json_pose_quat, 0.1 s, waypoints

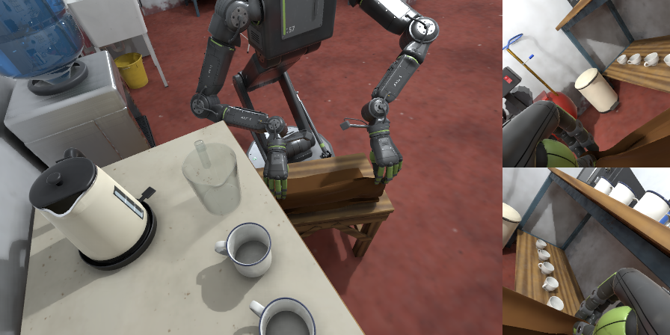R 461 -297 652, 36 -20 -91, 78 -47 41, 0, tips 17 41 123, 21 55 126, 5 55 125, -12 48 121, -27 50 110. L 569 0 656, 26 -9 -96, -91 32 -27, 0, tips 13 -43 122, 22 -54 126, 4 -55 125, -12 -48 122, -28 -51 109. Camera 898 -523 1375, -62 20 -76, 43 90 -12
{"right": {"position": [0.461, -0.297, 0.652], "rotation": [0.181, 0.849, 0.484, 0.110], "gripper": 0.000, "thumb": [0.017, 0.041, 0.123], "index": [0.021, 0.055, 0.126], "middle": [0.005, 0.055, 0.125], "ring": [-0.012, 0.048, 0.121], "little": [-0.027, 0.050, 0.110]}, "left": {"position": [0.569, 0.000, 0.656], "rotation": [0.079, -0.574, 0.807, -0.113], "gripper": 0.000, "thumb": [0.013, -0.043, 0.122], "index": [0.022, -0.054, 0.126], "middle": [0.004, -0.055, 0.125], "ring": [-0.012, -0.048, 0.122], "little": [-0.028, -0.051, 0.109]}}

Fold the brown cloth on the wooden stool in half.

{"right": {"position": [0.480, -0.303, 0.625], "rotation": [0.166, 0.848, 0.493, 0.102], "thumb": [0.021, 0.076, 0.103], "index": [0.019, 0.033, 0.115], "middle": [0.005, 0.044, 0.120]}, "left": {"position": [0.584, -0.004, 0.628], "rotation": [0.074, -0.574, 0.810, -0.100], "thumb": [0.020, -0.075, 0.104], "index": [0.019, -0.032, 0.115], "middle": [0.005, -0.045, 0.120]}}
